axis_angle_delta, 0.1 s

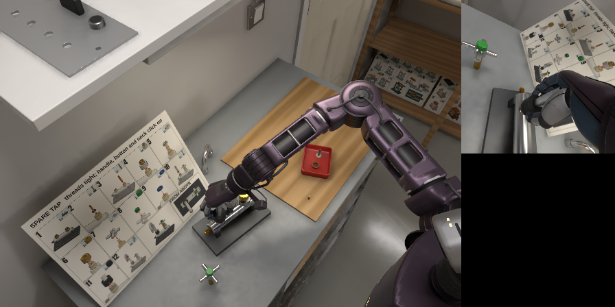R 516 25 99, 0 0 -100, 69 72 0, 27, tips 13 20 104, 21 60 105, 5 60 104, -8 33 53, -18 33 48. Base. Camera 193 365 965, 39 -47 -79, -78 -63 -1

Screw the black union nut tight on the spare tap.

position: 0.1 0.1 0.2; rotation: 0.00 -0.01 -1.00 22.1; gripper: 1.2; thumb: 0.3 2.8 -1.0; index: -0.2 -1.5 -0.4; middle: 0.0 -1.3 -0.5; ring: 0.0 0.0 -0.2; little: 0.1 0.0 -0.2
base: 0.0 0.0 0.0
